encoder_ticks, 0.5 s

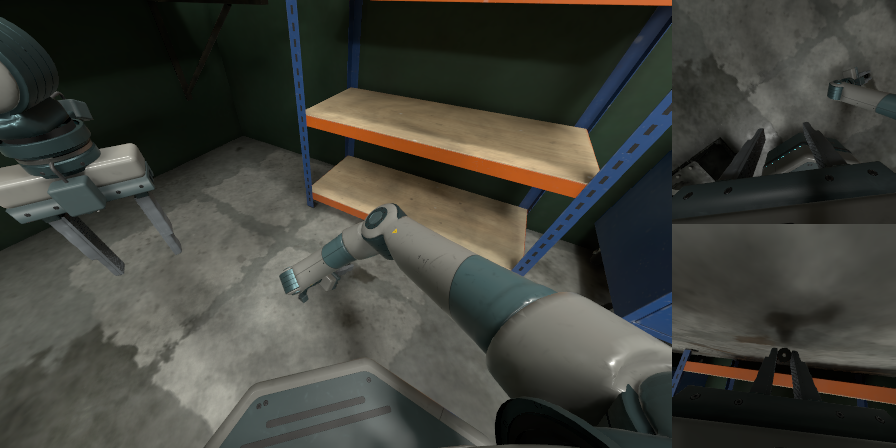R joints 70 -1 -130 69 -132 98 152, 653 -170 29, 43 -75 -50, 87 50 1, 25. L joints 104 50 -75 129 -67 104 -78, 431 231 467, 0 1 -100, 33 -94 -1, 70. Torso joints 42. Base. Head -12 44. Camera 134 -16 771, 70 -15 -70, -21 -98 0
2847,2040,569,2831,543,3168,3779,25,3230,2615,1190,3514,1288,3231,1162,70,42,0,0,2048,1912,2549

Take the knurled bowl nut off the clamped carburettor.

2911,2188,703,3020,635,3030,3728,16,3230,2615,1190,3514,1288,3231,1162,70,42,0,0,2048,1912,2549
